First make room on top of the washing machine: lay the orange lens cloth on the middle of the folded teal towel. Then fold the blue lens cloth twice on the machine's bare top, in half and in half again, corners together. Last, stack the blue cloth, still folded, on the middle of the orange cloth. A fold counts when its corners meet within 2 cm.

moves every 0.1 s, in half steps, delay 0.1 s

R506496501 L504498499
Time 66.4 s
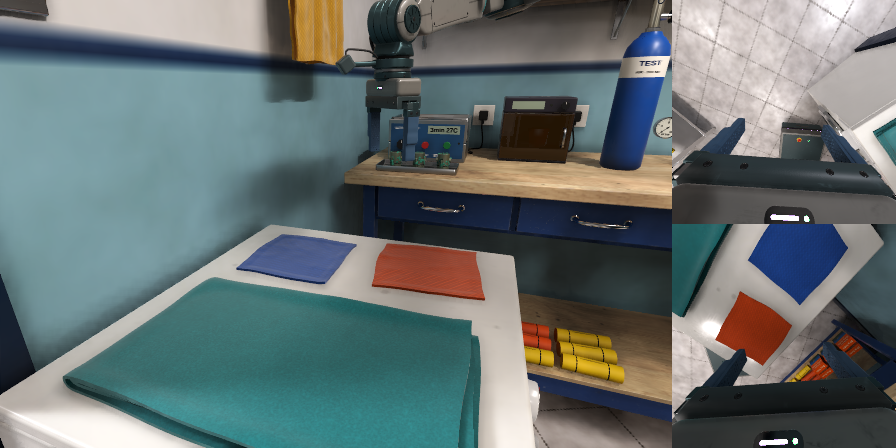C520 R525531424500600500461500592110e594454480 L533531212500600500461500592110e611511245

R506490501e502500500 L502492500
R506476501e500484500 L502478500e498478500
R505456503e498452500 L502458500e496460499
R507442503e496432499 L504444499e496448499
R507436503e496426499 L504438499e496442499
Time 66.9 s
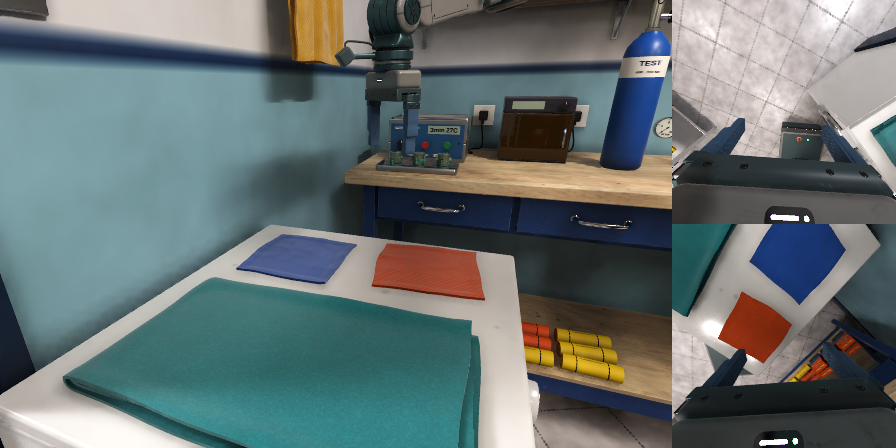C520 R525527424500600500461500592110e593450480 L533527212500600500461500592110e610508245

R509440502e500444500 L504444499e498444500
R506454501e509484502 L504456499e500450500
Re511504504
Re508512500
Re504508499
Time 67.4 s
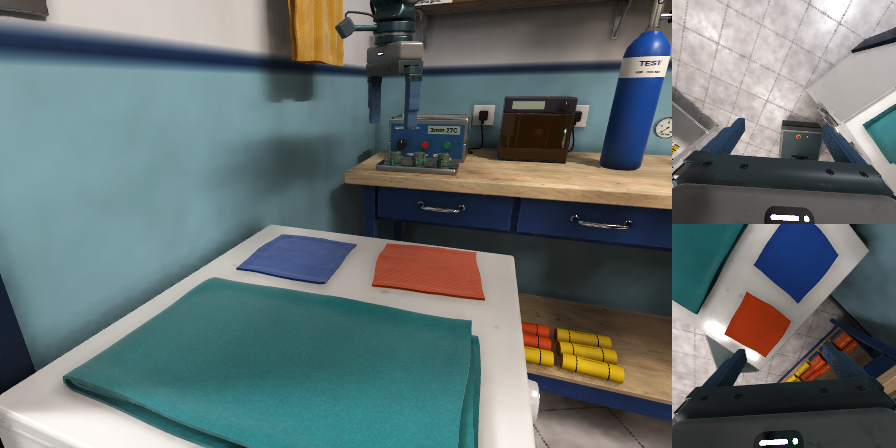C520 R525518424500600500461500592110e594440480 L533518212500600500461500592110e610498245

Re502504502
R506494501e502502500
Re502504500 L504496497
hold
hold
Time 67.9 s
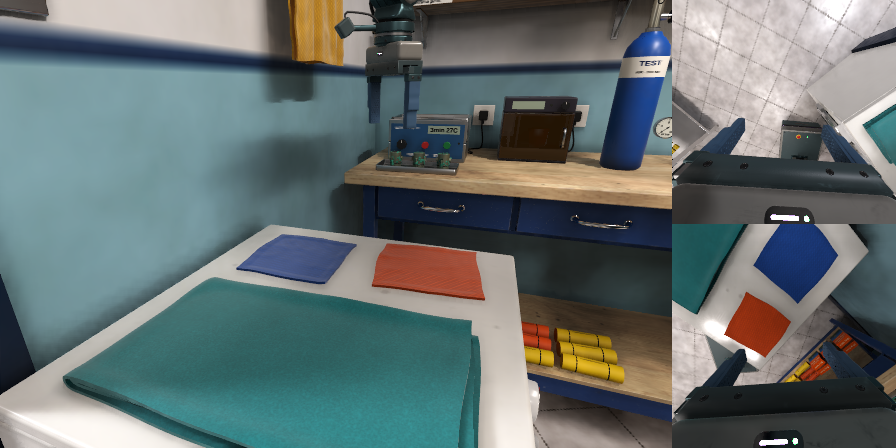C520 R525518424500600500461500592110e594440480 L533518212500600500461500592110e610497245

R506498501500502500475
R508510490500508500500
R512524477502514500500
R514534467502518502500
R513538461504520501500
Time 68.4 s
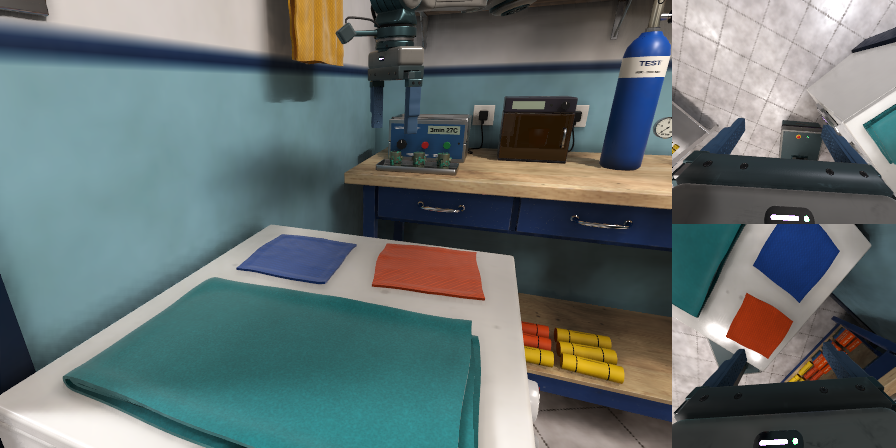C520 R526521422501600500466500594100e596452479 L533518212500600500461500592110e610497245

R516554448504528501466
R520576427504538499460
R525596409506548499466
R525606401508552500500
R525606401508552500500
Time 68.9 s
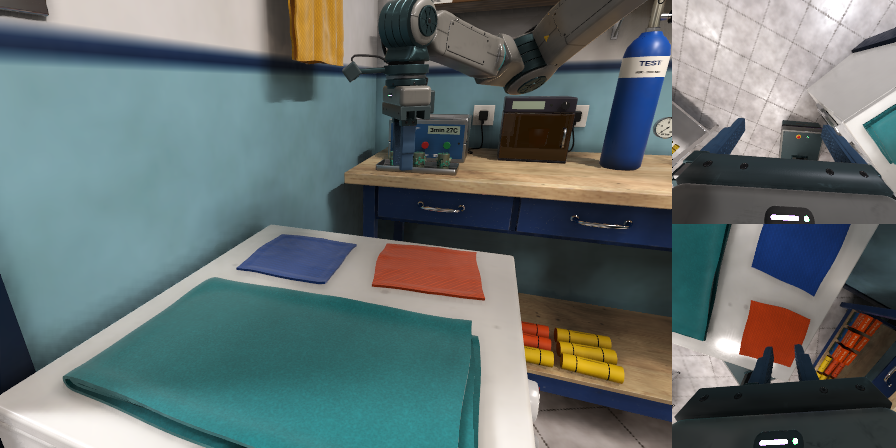C520 R529537408501600503491497600030e600491463 L533518212500600500461500592110e610497245

R526602403507552503500
R524590416507546503500
R521574431505538503500
R515550454504526501500
R509524476
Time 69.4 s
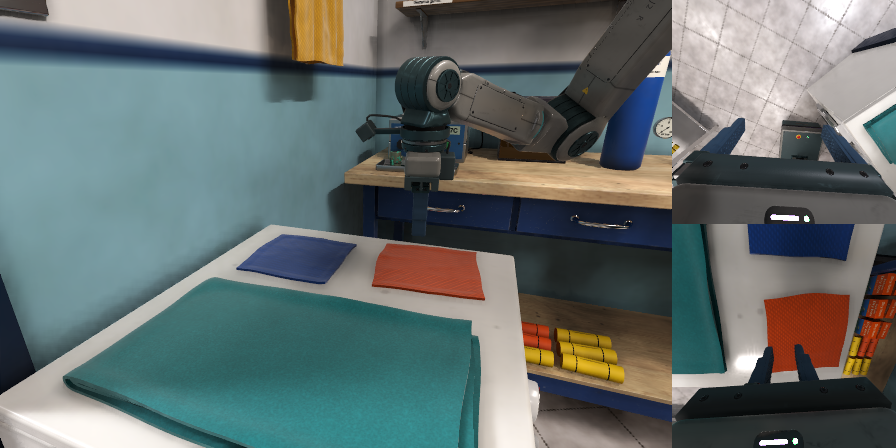C520 R534557390502600507525492596030e609521431 L533518212500600500461500592110e610497245

hold
hold
hold
R502498500
R502504500
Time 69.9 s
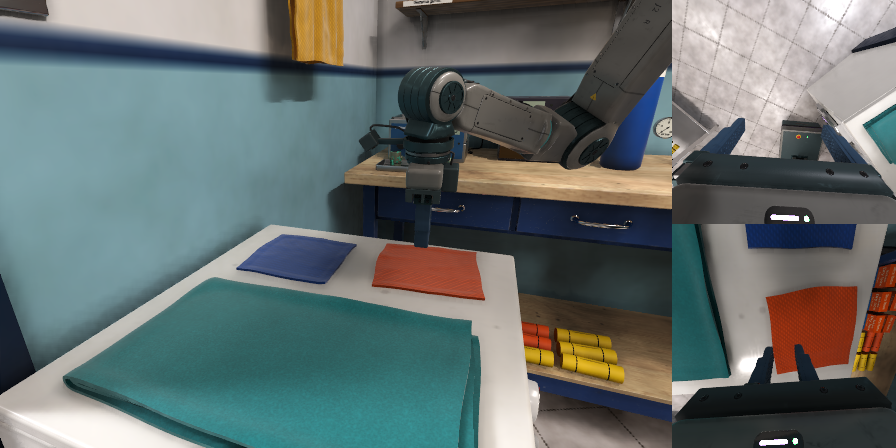C520 R534559388502600508529492595030e611524426 L533518212500600500461500592110e610497245

R502526498
R503548495
R503564495
R503568495
R502560498
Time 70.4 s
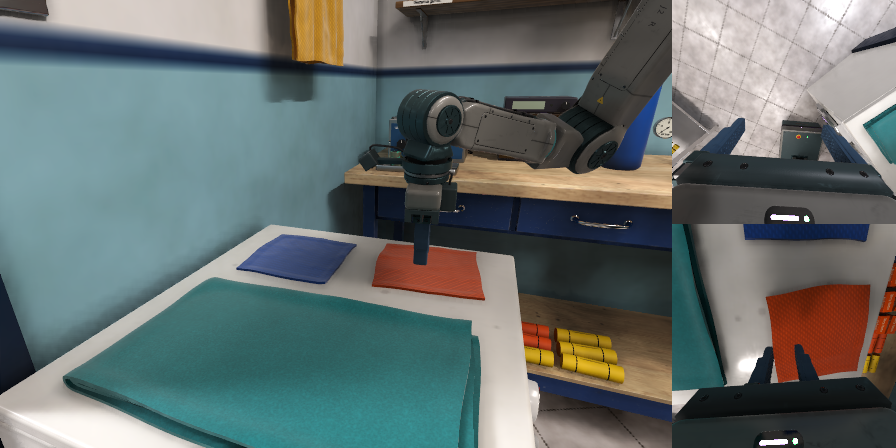C520 R534568388503600508529492595030e613525423 L533518212500600500461500592110e610497245

R502546498
R502526498
hold
hold
R502498502
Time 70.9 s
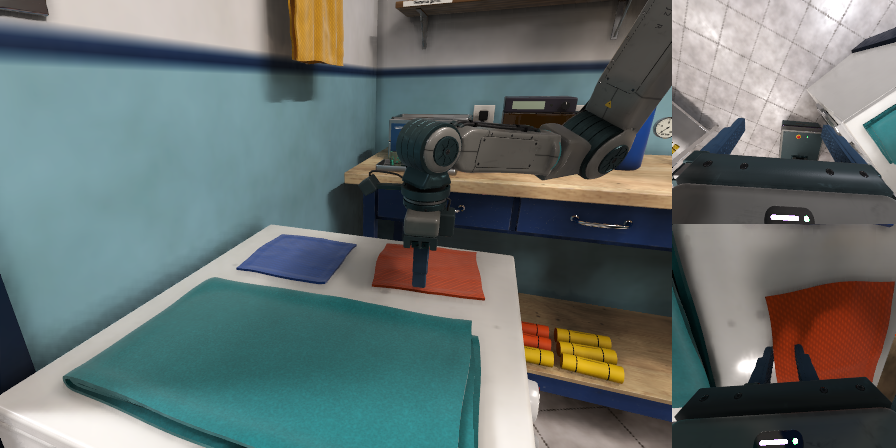C520 R534576387502600508529492595030e615527420 L533518212500600500461500592110e610497245

hold
hold
hold
hold
R504494499
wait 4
R502500500
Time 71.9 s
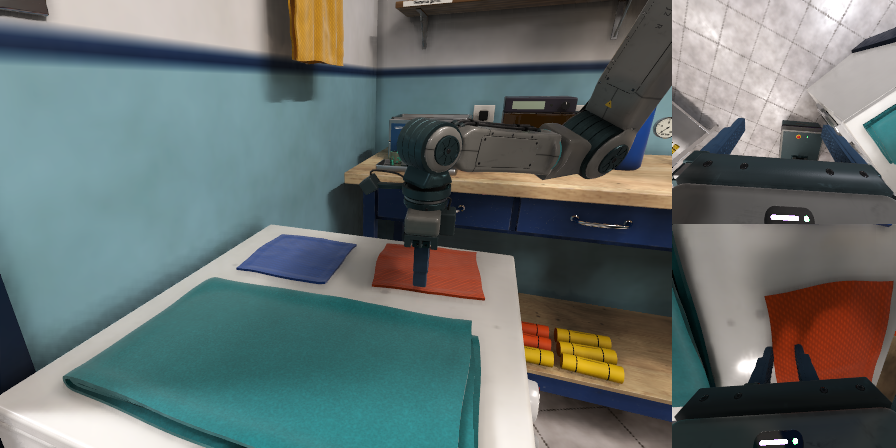C520 R534576387502600508529492595030e615527420 L533518212500600500461500592110e610497245

R502504500
R502508500
R504512499
R504512499
R502512500
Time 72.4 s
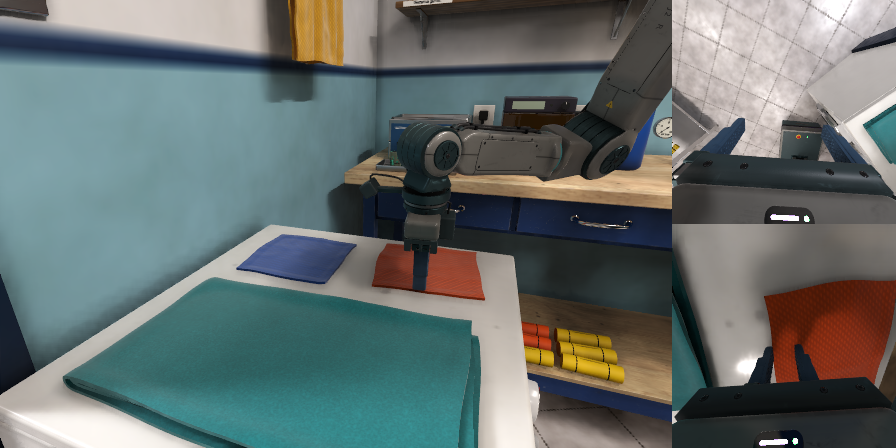C520 R534578387502600508529492595030e616527420 L533518212500600500461500592110e610497245

R502510500
R502512500
R502512500
R502496500
hold
